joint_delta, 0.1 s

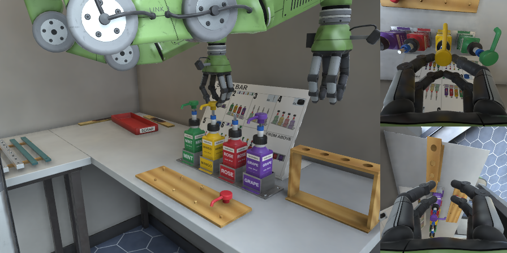R joints 12 10 72 30 121 147 -89, 570 -305 1100, 0 0 -100, -95 -30 0, 29, tips 18 -22 147, 18 22 147, -18 23 147, -18 -22 147. L joints -14 10 48 55 119 149 53, 555 76 1035, 0 0 -100, -16 99 0, 27, tips 18 21 146, 18 -22 146, -18 -6 141, -18 6 142. Torso joints 837. Base. Camera -41 -700 1220, 51 82 -27, 84 -54 -3

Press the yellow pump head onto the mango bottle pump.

R500502498500501499501501t500500500i500500500m500499500r500500500 L501504475512518479516485t500483494i500525490m500508497r500492496 B500500500
